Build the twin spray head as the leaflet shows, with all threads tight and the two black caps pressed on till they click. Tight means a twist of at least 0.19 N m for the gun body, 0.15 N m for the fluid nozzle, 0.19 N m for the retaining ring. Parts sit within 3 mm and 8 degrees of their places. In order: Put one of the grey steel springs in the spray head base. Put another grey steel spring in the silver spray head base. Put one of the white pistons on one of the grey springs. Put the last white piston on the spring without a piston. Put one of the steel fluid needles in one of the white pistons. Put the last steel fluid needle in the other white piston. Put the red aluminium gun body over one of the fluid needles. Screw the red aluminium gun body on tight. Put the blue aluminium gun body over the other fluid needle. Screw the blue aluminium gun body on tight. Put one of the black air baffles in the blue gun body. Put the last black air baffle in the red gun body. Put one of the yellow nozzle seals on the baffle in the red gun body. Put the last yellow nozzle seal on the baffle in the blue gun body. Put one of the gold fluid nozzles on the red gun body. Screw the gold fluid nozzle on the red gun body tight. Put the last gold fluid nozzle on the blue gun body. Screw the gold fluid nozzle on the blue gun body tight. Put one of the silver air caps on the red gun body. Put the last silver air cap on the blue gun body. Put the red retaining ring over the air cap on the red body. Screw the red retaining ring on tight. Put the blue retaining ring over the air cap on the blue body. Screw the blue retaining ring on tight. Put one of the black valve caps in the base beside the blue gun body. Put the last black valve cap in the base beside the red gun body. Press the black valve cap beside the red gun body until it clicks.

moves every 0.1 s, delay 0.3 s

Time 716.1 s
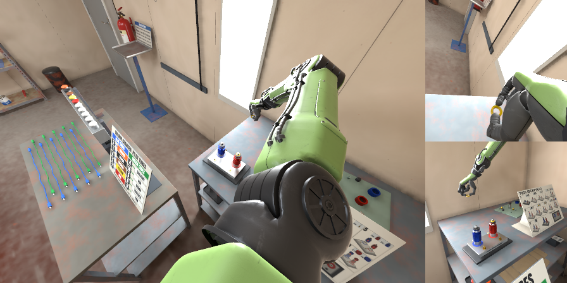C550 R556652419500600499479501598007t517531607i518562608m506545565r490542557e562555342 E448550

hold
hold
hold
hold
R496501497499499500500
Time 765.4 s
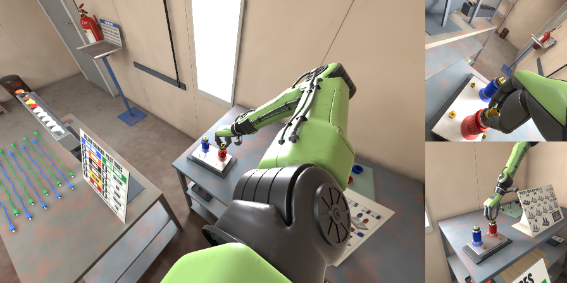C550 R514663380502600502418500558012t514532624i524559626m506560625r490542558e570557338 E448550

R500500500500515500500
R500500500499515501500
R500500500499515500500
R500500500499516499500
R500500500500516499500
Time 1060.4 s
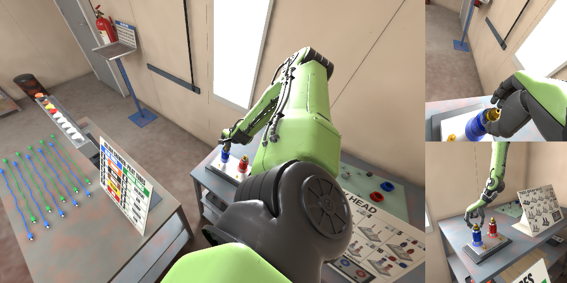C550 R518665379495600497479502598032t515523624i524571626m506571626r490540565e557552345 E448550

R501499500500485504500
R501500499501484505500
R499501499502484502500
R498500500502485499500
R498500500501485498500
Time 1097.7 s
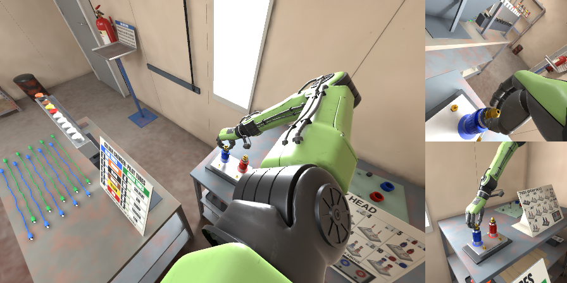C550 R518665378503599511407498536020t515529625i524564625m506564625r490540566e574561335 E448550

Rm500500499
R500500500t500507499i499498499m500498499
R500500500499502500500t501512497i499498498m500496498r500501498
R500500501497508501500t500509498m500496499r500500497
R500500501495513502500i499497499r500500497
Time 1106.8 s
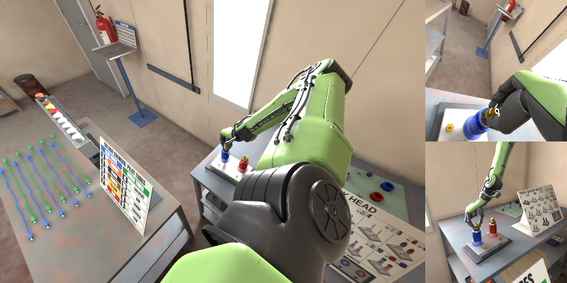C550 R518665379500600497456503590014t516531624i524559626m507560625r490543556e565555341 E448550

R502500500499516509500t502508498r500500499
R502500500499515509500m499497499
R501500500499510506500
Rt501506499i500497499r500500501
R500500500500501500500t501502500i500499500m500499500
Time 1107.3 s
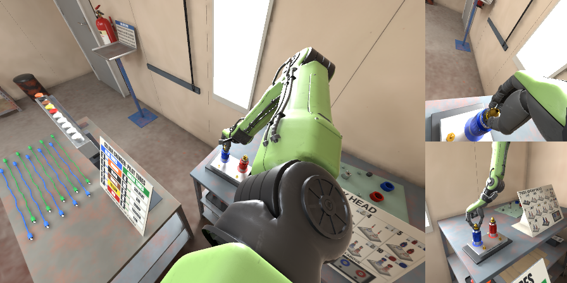C550 R518665379493600497482502598013t515531624i523559626m507560625r490543557e558552345 E448550

Rt500499500i500501500m501500500r499500500
Rt500498500i500502500m501502500r500500499
Rt500497500i500503500m500504500
Rt500496500i500504500m500505500
Rt501494500i500510500m500508500r500499504
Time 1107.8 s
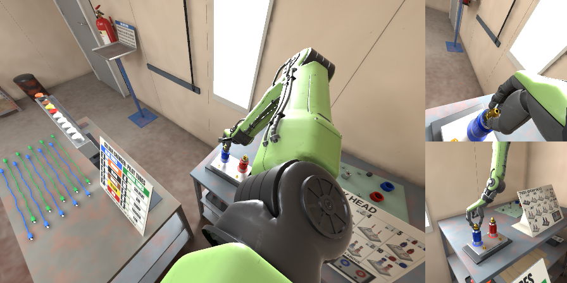C550 R518665379488599497491502600014t514530625i524559626m506560625r490543557e558552345 E448550

Rt501497500r500498506
Rr500498506
Rr500499505
Rr500500504
R499500500501495497500
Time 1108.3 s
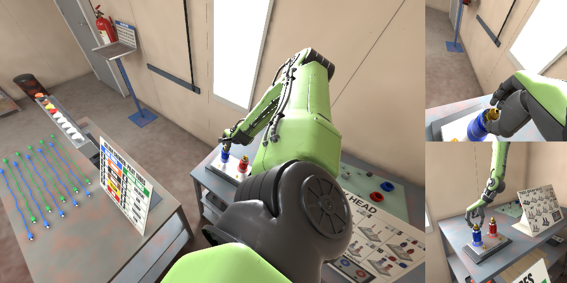C550 R518665379488599497491502600030t515523625i524569626m507568625r490541560e558552345 E448550

R498500500501489494500
R498500500501485492500
R498500499502485491500
R498500499501485493500
R499499499499485497500
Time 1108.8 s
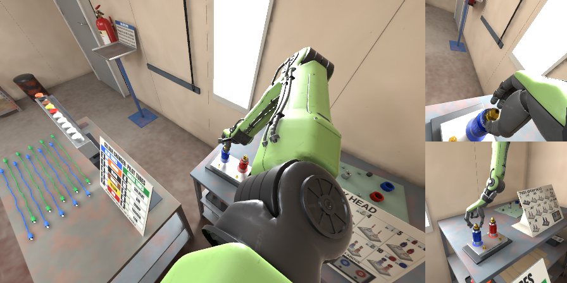C550 R518665379492600497484502599031t515524625i524570626m507570625r490540566e557552345 E448550

R501499500499484502500
R502499500500484505500
R501501499502485504500
R499501499503485500500
R498501499502484498500
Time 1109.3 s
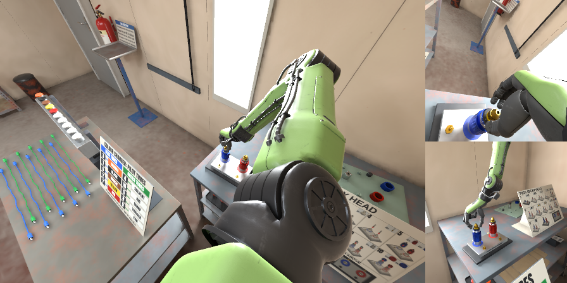C550 R518665379501600497458503591031t515524625i524570626m507570625r490540566e564553342 E448550

R498500500501484498500
R499500500500485499500
R501500499500485501500
R501500499501485501500
R500499499502485500500
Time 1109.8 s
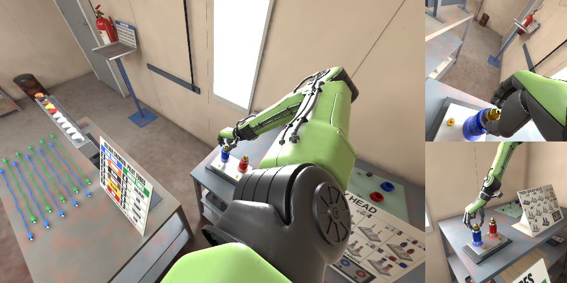C550 R518666379501600500434501575031t515524625i524570626m507570625r490540566e572559337 E448550

R499499499504485498500
R499499499505485498500
R500499499506485498500
R500500498506485498500
R500500498504489498500
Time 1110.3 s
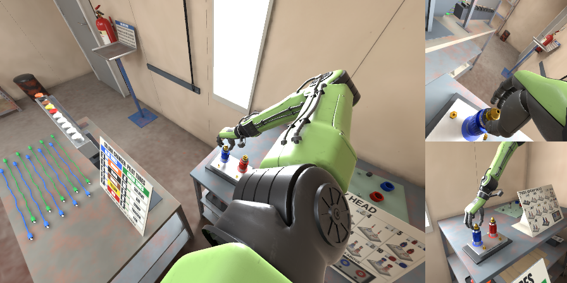C550 R518665379501600503416499555031t515524625i524570626m507570625r490540566e573560336 E448550

hold
hold
hold
Rt500506500i500494500m500496501
hold
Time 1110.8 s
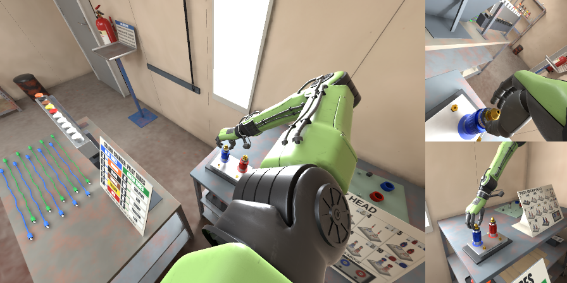C550 R517665378503599511407499536031t515524625i524570626m507570625r490540566e574561335 E448550

Rt500505500i500494500m500495500
Rt500505500i500494500m500494500
Rt500499500i500494500m500494500
Rt500499500i500494500m500494500
Ri500493499m500494499
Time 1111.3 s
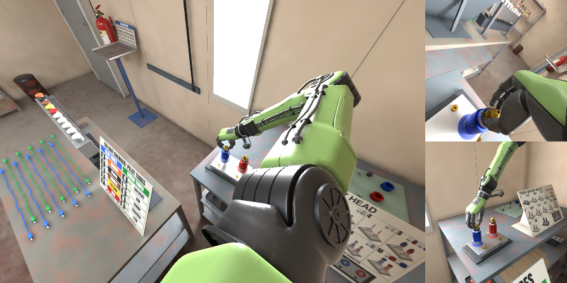C550 R517665378503599511407499536022t515528625i524565626m507566626r490540566e574561335 E448550

R500500500i500493499m500499499
Rt500504499i499498499m500498499
Rt501510498i499498499m499496498r500500499
R501500500499502501500r500500497
R500500500497508501500i499496499
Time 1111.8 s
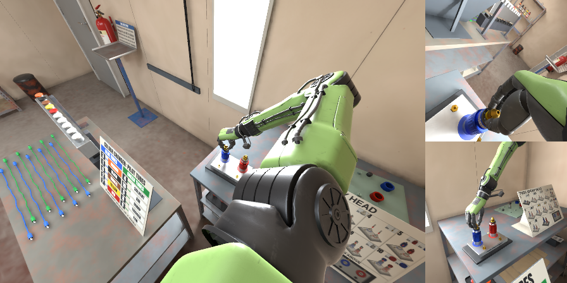C550 R518665378503599511407499536015t515527625i524556626m507559626r490540566e574561335 E448550

R500500501495513502500m500495498r500500497
R500500502494515502500r500500497
R501500501495516502500
R501501501496516501500i499496498r500501497
R500501501497516501500
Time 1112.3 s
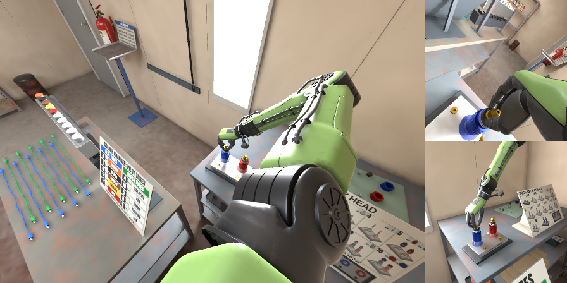C550 R518665379502600507411499545013t515530625i524557626m506559625r490540562e574561335 E448550

R500501500498515500500t500508498i499495498r500501498
R500500499499515500500t500509497r500501498
R500500500500515500500t501511497i499495498m500495498r500501498
R501500500500516501500
R501499500499516503500r500501499
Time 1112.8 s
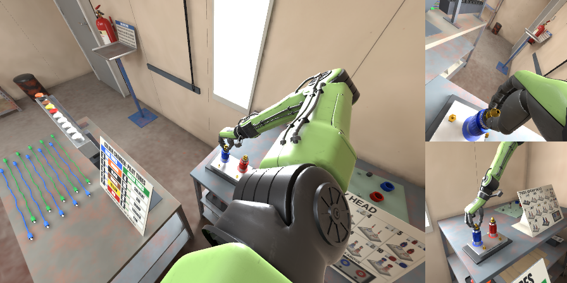C550 R518666379501600500425500566013t515529625i524557625m506559625r490541559e572559336 E448550

R501499500498515502500
R501498500498515498500
R499499500499515495500
R498500500500516496500
R499500500501515500500t500507498
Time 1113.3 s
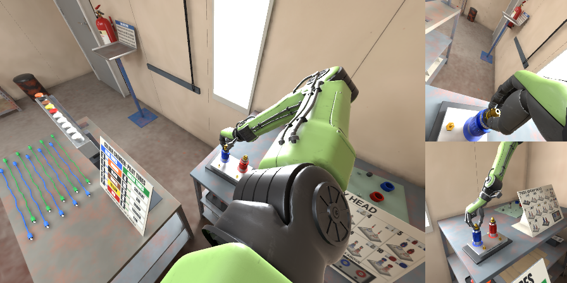C550 R518665379498600498447500585013t514530624i524557625m506559625r490543556e571558337 E448550

R501500500500515505500t501508498
R502500500499516508500t501509498
R502500500498516509500
R501499500499513508500
R501499499499507504500
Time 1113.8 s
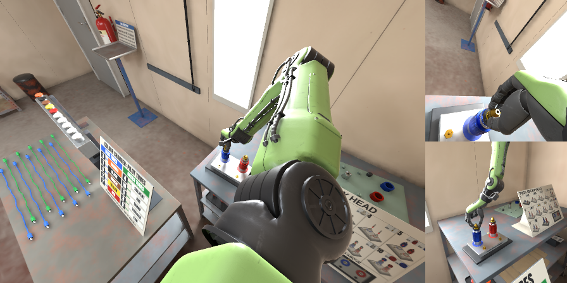C550 R518665379498600498474502597013t514530624i524557625m507559625r490543556e558551345 E448550

R500500499t501506498i499497499m500497499
Rt500501500i500499500m500499500
Rt500499500i500501500m500501500
Rt500498500i500503500m500503500
Rt500497500i500504500m500504500
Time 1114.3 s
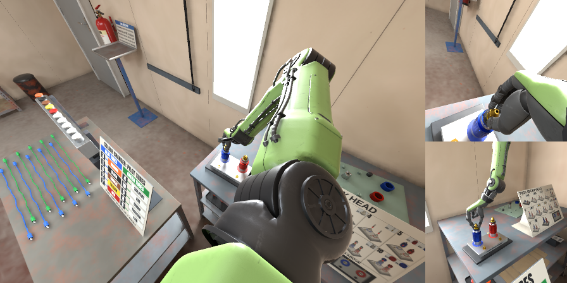C550 R518665379487599497491502600013t514530624i524557625m506559625r490543556e558552344 E448550

Rt500494500i500509500m500508500r500499501
Rt501495500i500510500m500509500r500499505
Rt501497500m500506500r500497507
Rt501500500r500498507
hold
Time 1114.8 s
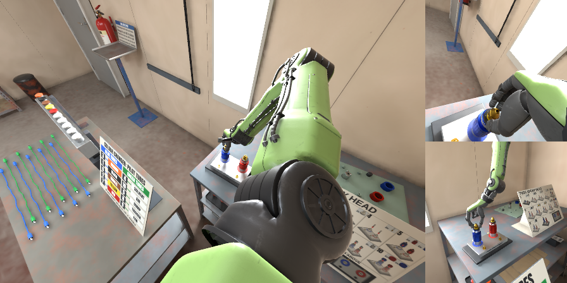C550 R518665379488599497491502600026t514524625i524564625m507566625r490543557e558552345 E448550

R500499500500498499500r500500503
R499499500501492495500
R498500500502487492500
R498500499502485491500
R498500499501485492500
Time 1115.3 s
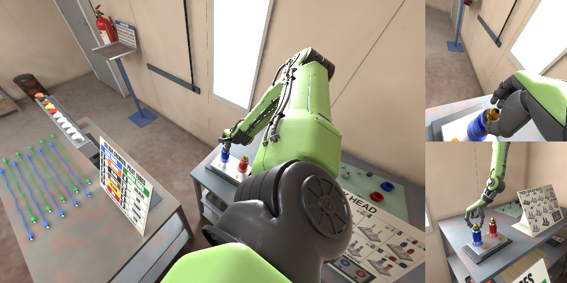C550 R518665379489599497489502599032t515523625i524570625m507570625r490540565e558552345 E448550

R499500500499484495500
R501499500499484499500
R502499499500485504500
R501500499501485505500
R500501499502484502500
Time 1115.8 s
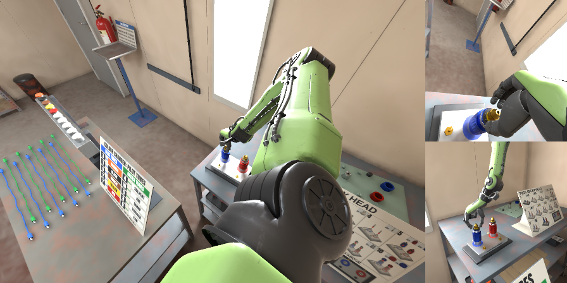C550 R518665379502600497463504593032t515523625i524570625m507570625r490540566e558551345 E448550

R499501500502484499500
R498501500501485498500
R498500500501485498500
R500500500500485500500
R501500499500485501500
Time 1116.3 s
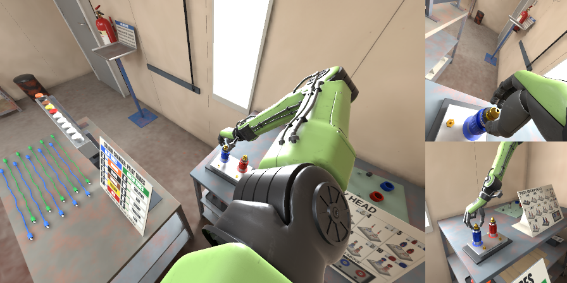C550 R518666379500600499438501579032t515523625i524570625m507570625r490540566e571559337 E448550

R501499499502485500500
R499499499504484499500
R499499499505484498500
R499499499505485498500
R499499498505485498500
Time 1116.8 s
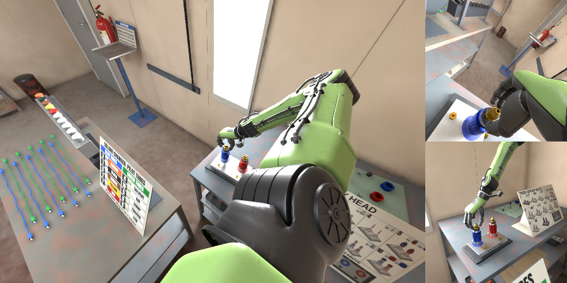C550 R518666379501600501421500561032t515523625i524570625m507570625r490540566e573560336 E448550

R500499498505487498500
R500500499503493499500
hold
hold
hold
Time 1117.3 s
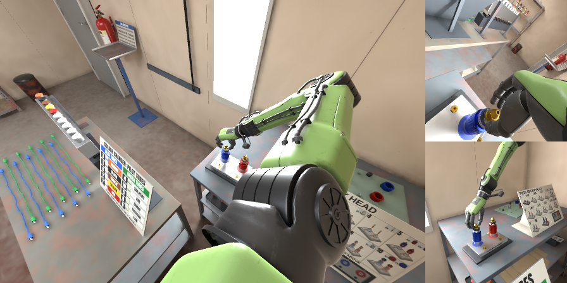C550 R517665378503599511407499537032t515523625i524570625m507570625r490540566e574561335 E448550

Rt500506500i500495500m500495500
hold
Rt500506500i500495500m500495500
Rt500505500i500495500m500494500
Rt500500499i500495500m500495500
Ri499495500m500494500
Ri499495500m500494500
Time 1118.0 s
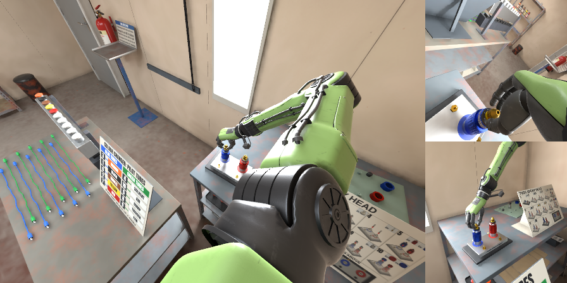C550 R517665379503599511407498536022t515528625i524565625m507565625r490540566e574561335 E448550

Ri500495500m500499500
Ri500495500
Rt501509498i499497498m499494497r500500499
R501500500499502500500t502519494i498493496m499489495r500500497
R501500500497508501500t502522493i498491496m499488495
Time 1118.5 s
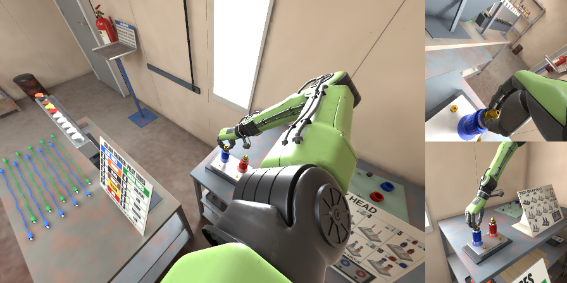C550 R517665378503599511407498536016t515527624i524558626m507559626r490540566e574561335 E448550

R500500501495513502500r500500497
R500500501495515502500t501519494i498490497r500500497
R500500501495516502500
R501500501495516502500r500500497
R501501501496515501500
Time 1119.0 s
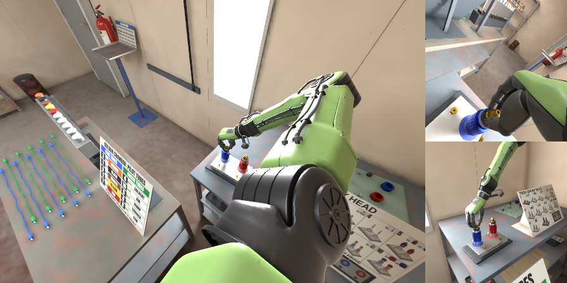C550 R518665378502600507411499546012t516530623i524556625m506558625r490540563e574561335 E448550

R501501501498515500500t501521493i498491496m500488494r500501497
R500500500500516499500t501524491i498489495m500486493
R501500500500516500500t502527490i498488495m499486493r500501498
R501500500499515501500t502528489m498485493r500501498
R501499500498515503500i497489495r500501499
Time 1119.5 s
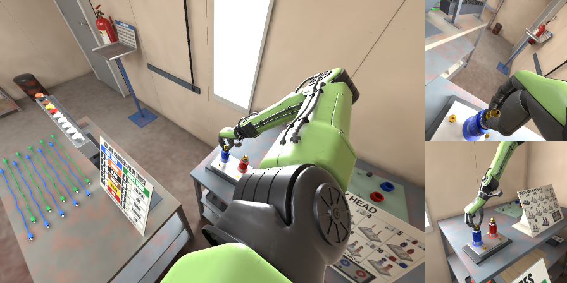C550 R518665379500600500425501566012t516530624i523556625m506558625r490540559e573559336 E448550

R502499500498516502500t502528489m499484492r500501499
R502499500498516497500t501522492i497492496m500487493
R500500500499515495500
R499501500501515497500t499523491i497487495m501485493
R500500500501516501500t499526489i497486494m500484492
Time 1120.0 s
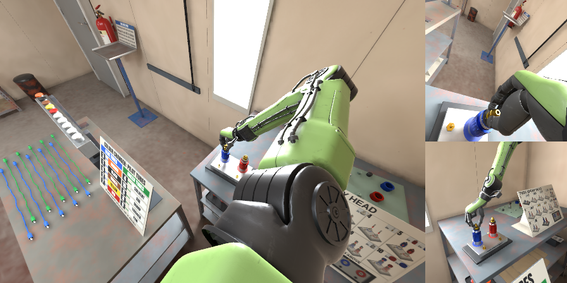C550 R518665379498600498449501586010t516531624i524555625m505558625r490542556e571558338 E448550

R502500499500516505500t499522492i498490496m500487494
R502500500499513506500t499520493i498491496m499487494
R502500499499507504500t500523492i498490496m498485493
Rt501526490i498489495m498484492
R501500499t501527489i498488495m498483492
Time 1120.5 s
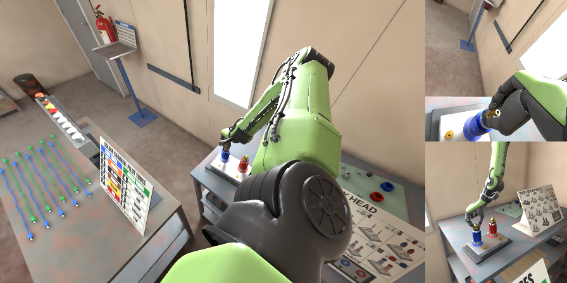C550 R518665379498600498475501597011t516531624i523556625m508559626r490543556e558551345 E448550

hold
hold
Rt500517494i498493497m500489495
Rt500503499i500499499m500498499
Rt500499500i500501500m500501500
